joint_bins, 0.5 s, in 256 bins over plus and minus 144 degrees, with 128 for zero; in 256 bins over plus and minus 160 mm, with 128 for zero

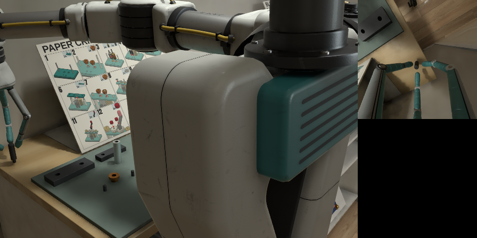R joints 95 8 -93 53 91 -88 13, 753 -46 56, 0 -1 -100, 85 53 -1, 30, tips 0 -21 199, 18 11 199, -18 11 199. Torso joints 302. Base. Camera -132 271 485, 64 -66 -40, -72 -69 -1

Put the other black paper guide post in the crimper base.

128 128 128 128 128 128 128 32 128 131 128 125 126 128 131 126 128 128 128 128 128
